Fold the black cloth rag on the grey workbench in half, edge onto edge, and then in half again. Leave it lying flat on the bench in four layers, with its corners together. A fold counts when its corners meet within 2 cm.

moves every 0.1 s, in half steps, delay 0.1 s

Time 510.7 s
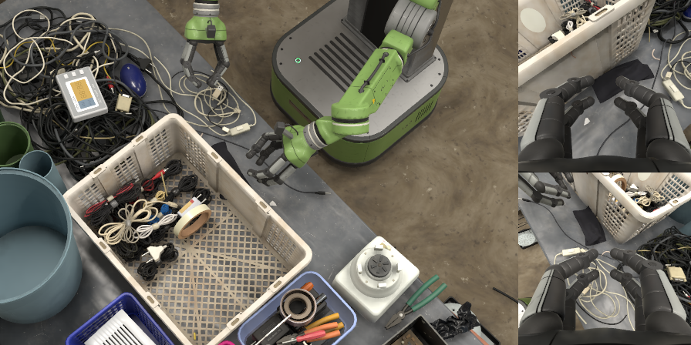C566 R470914500495563423403479489016t518484646i518516647m482516647r482483647e522895603 L499923449421559481491519598031t518524647i518477646m482476647r482523646e588894525

R485486527 L448504540512472509500
R484488525499496498500 L442508540510474510500
R486490524499496498500 L438512541510474510500
R486490524499496498500 L438516541511474507500
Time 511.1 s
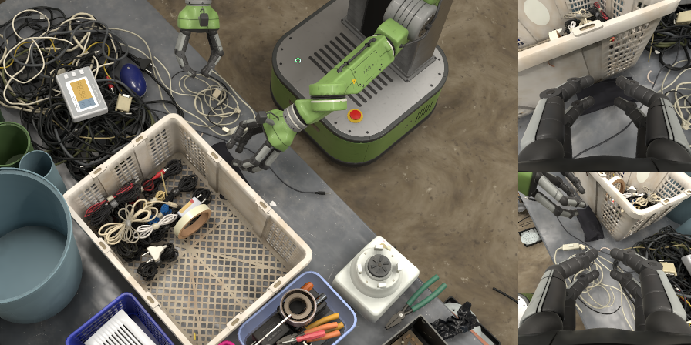C566 R466912505498563422403480486016t518484646i518516647m482516647r482483647e521894604 L488924456423556470471510595031t518524647i518477646m482476647r482524646e589895531

R487490523500496497500 L439516539511474507500
R489492519 L447516533508478507500
R491494515500498500500 L458518525506484505500
R495496509 L474520515
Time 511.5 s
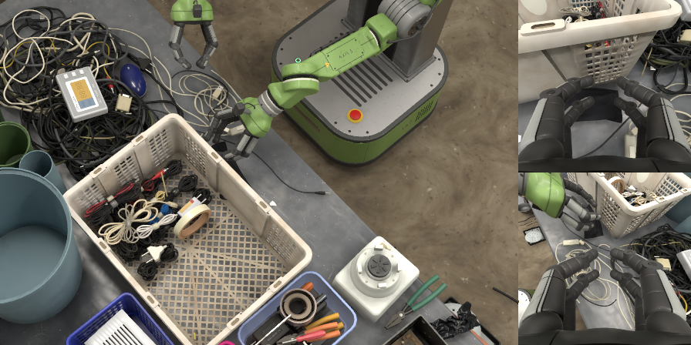C566 R464910509501563422403482484016t518484646i518516647m482516647r482483647e519893605 L476928463426555461455502589031t518524647i518477646m482476647r482524646e586895532

L487524510501496502500
R500498503 L494520505
R501498502 L497512502
hold
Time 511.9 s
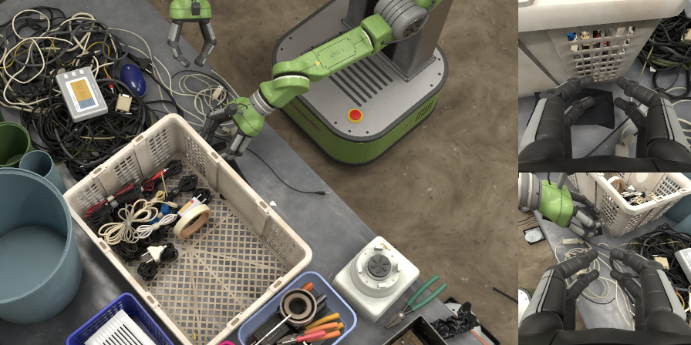C566 R463910510501562422403481484016t518484646i518516647m482516647r482483647e519893605 L473932465427555460452500588031t518524647i518477646m482476647r482524646e584896532

hold
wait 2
L501500502
R503500500
hold
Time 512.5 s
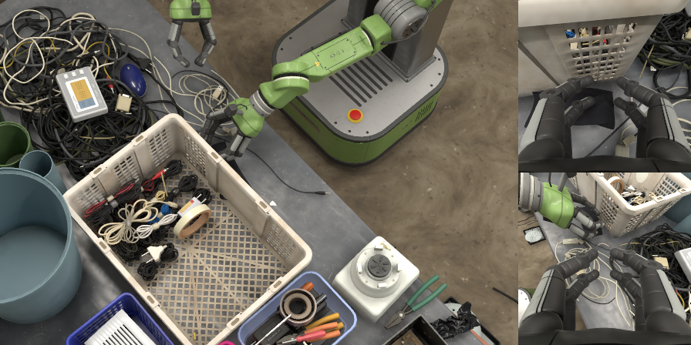C566 R463910510501563422403481484016t518484646i518516647m482516647r482483647e519893605 L473933465427555460452500588031t518524647i518477646m482476647r482524646e583896532

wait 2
L503502500
L502506499
L502512499
L502516499
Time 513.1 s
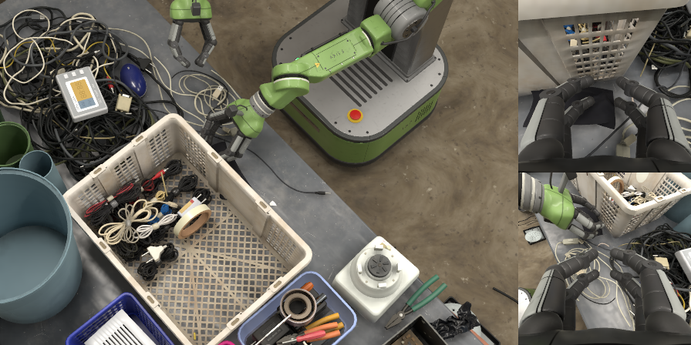C566 R463910509501563422403481484016t518484646i518516647m482516647r482483647e519893605 L473934465427555460452500588031t518524647i518477646m482476647r482524646e583896532

L502514499498502501500
L503510500
L501504502
L501500502
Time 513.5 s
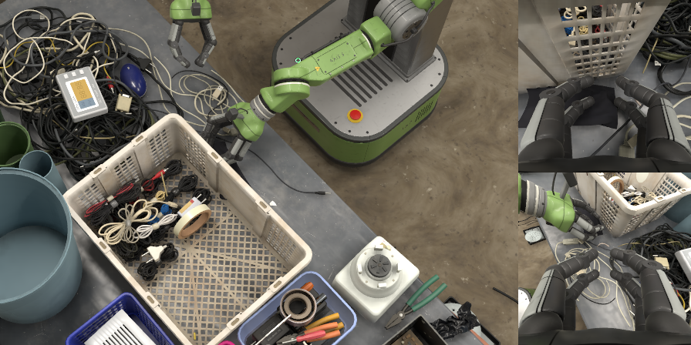C566 R463910509501563422403481484016t518484646i518516647m482516647r482483647e519893605 L473937464426555460453501588031t518524647i518477646m482476647r482524646e583897532

hold
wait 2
L501502502
L501504502
L501506502
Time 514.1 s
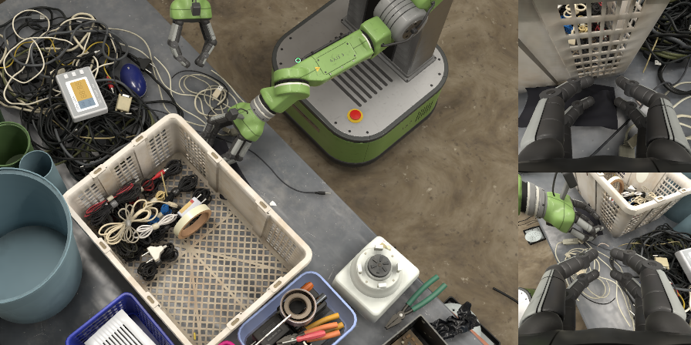C566 R463910509501563422403481484016t518484646i518516647m482516647r482483647e519893605 L473938464426555460453501588031t518524647i518477646m482476647r482524646e584897532

L500506500
L501508502
hold
L503506500
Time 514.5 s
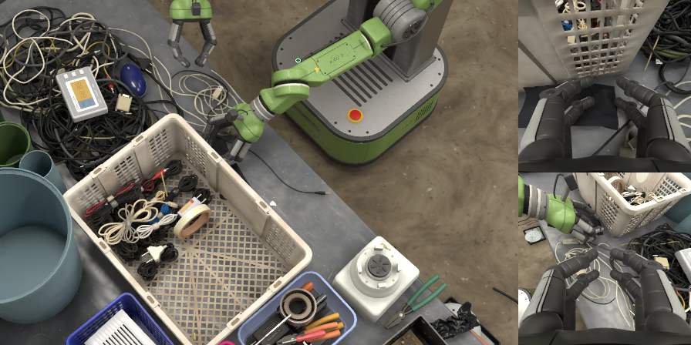C566 R463910510501563422403481484016t518484646i518516647m482516647r482483647e519893605 L473938464426554460453501588031t518524647i518477646m482477647r482523646e583897532

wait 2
Lt500499500m500501500
L503506500t500495500i500505500m500505500r500496500
L505506496
L506506495t500495500m500505500
L506506495t500495500i500505500m500505500r500495500
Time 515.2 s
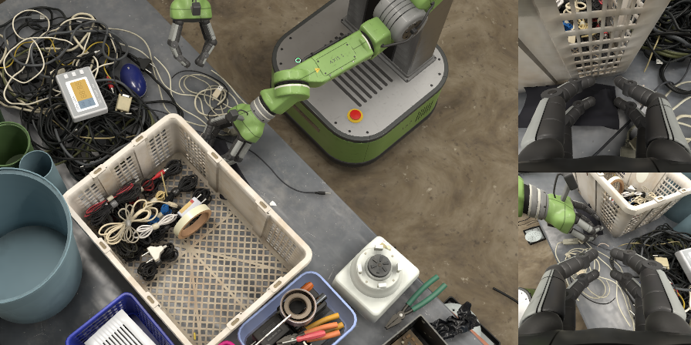C566 R463910510501562422403481484016t518484646i518516647m482516647r482483647e519893605 L473938464426554460453501588024t518520647i518480646m482479647r482522646e583897532

L506508495t500495500i500505500m500505500r500495500
L507508492t500495500i500505500m500505500r500495500
Lt500495500i500505500m500505500r500495500
L505508496t500495500i500505500m500505500r500494500
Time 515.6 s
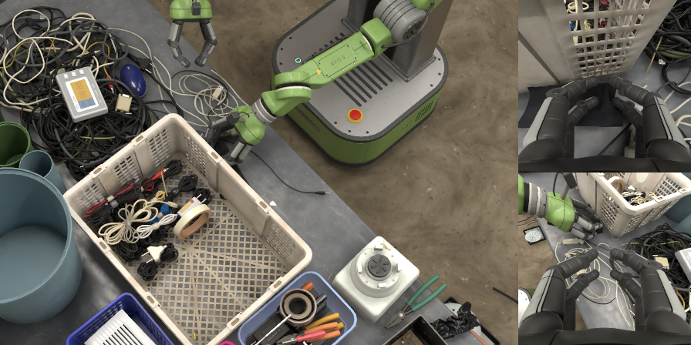C566 R463910510501562422403481484016t518484646i518516647m482516647r482483647e519893605 L474938463426554460453500588013t518514647i518485647m482484647r482520647e583898531

Lt500495500i500505500m500505500
Lt500495500i500505500m500505500r500493499
Lt500495500i500505500m500505500r500493499
Lt500495500i500505500m500505500r500493499
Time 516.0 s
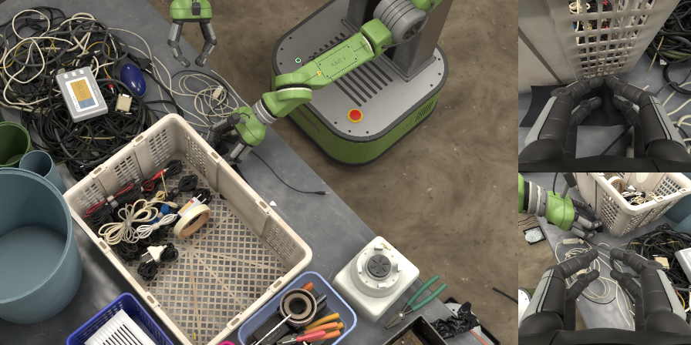C566 R463910510501562422403481484016t518484646i518516647m482516647r482483647e519893605 L474938462426554460453500588002t518508647i518490647m482489647r482518647e583898531

Lt500495500i500505500m500506500r500494500
Lt500494500i500506500m500506500r500494500
Lt500495499i500507499m500506500r500495500
L502508503i500508498m500507499r500494499
